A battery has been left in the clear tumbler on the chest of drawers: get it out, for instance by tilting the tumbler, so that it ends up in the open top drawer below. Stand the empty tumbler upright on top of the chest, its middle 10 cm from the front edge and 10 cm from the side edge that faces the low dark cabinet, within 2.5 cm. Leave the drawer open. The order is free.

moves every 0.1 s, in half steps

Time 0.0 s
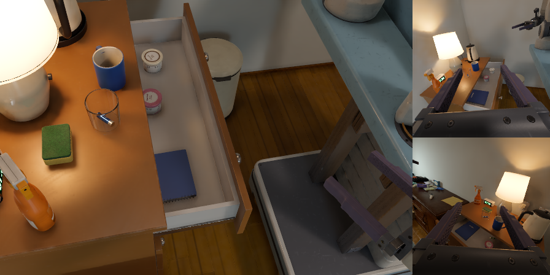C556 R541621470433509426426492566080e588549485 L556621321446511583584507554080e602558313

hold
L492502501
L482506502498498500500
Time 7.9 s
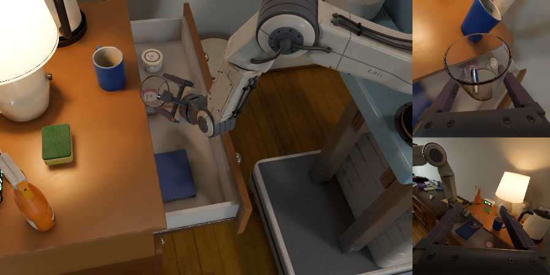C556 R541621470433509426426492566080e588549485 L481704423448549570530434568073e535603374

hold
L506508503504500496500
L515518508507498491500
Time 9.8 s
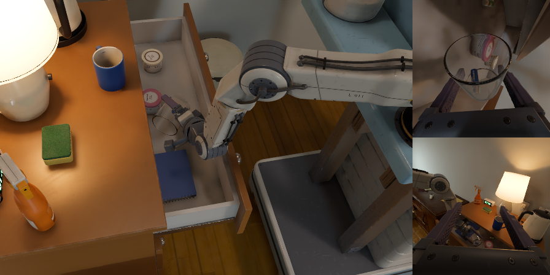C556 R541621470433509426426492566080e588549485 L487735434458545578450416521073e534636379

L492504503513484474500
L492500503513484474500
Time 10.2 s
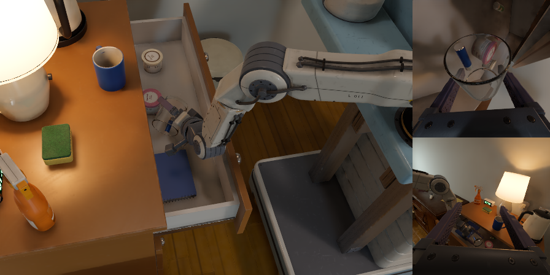C556 R541621470433509426426492566080e588549485 L486736435457546578436424510073e534637380

L492494503515486474500
L492492503515486474500
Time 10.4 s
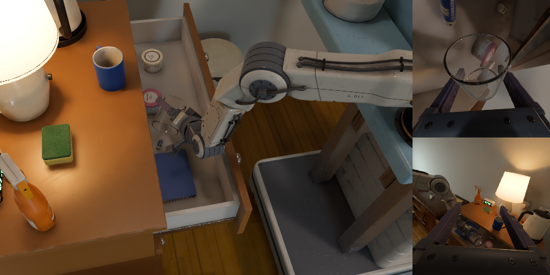C556 R541621470433509426426492566080e588549485 L485736435458545579430428504073e534637380

L494492503513486474500
L494490503513484474500
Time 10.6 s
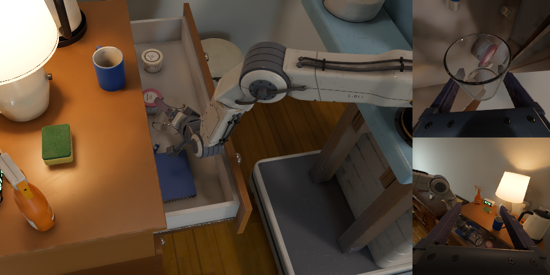C556 R541621470433509426426492566080e588549485 L485735435458545579425434498073e534637380

L494492503513484474500
L494492503514486476500
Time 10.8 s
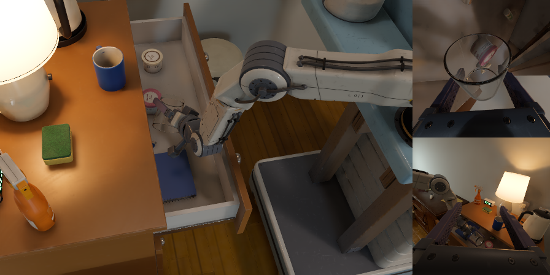C556 R541621470433509426426492566080e588549485 L484734435458545578421439492073e534636380

L496494502512488479500
L496494500508492485500
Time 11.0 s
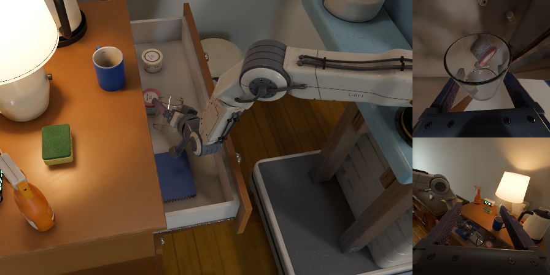C556 R541621470433509426426492566080e588549485 L484734436458545578417445487073e534636380

hold
hold
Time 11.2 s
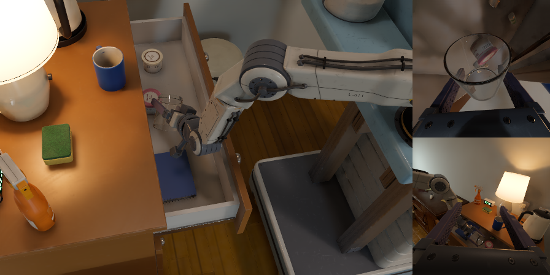C556 R541621470433509426426492566080e588549485 L483734436458545578416448485073e534635380

hold
hold
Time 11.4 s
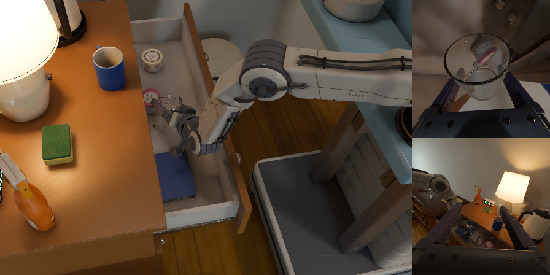C556 R541621470433509426426492566080e588549485 L483734436458545578416448484073e534635380

hold
hold
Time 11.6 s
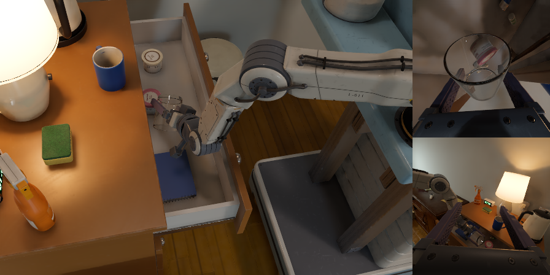C556 R541621470433509426426492566080e588549485 L483734435458545578416448484073e534635380

hold
hold
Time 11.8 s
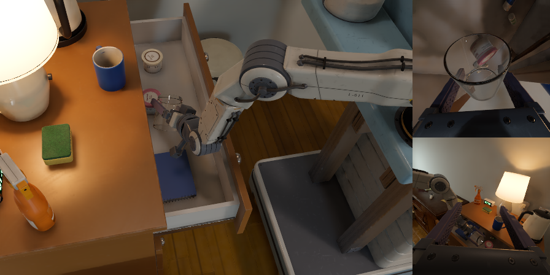C556 R541621470433509426426492566080e588549485 L483734435458545578416448484073e534635380

hold
hold
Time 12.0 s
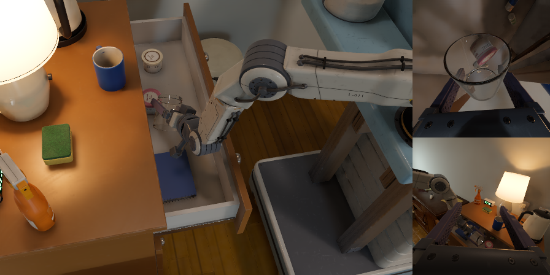C556 R541621470433509426426492566080e588549485 L483734435458545578416448485073e534635380

hold
hold
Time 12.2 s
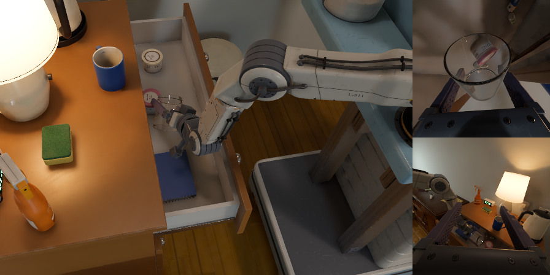C556 R541621470433509426426492566080e588549485 L483734435458545578416448485073e534635380

hold
hold
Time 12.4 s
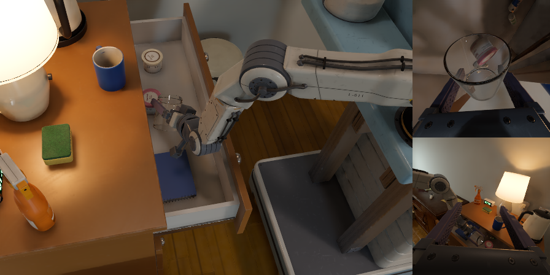C556 R541621470433509426426492566080e588549485 L483734435458545578416448485073e534635380

hold
hold
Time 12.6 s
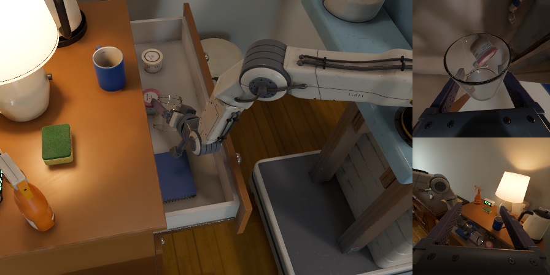C556 R541621470433509426426492566080e588549485 L483734435458545578416448485073e534635380

hold
hold
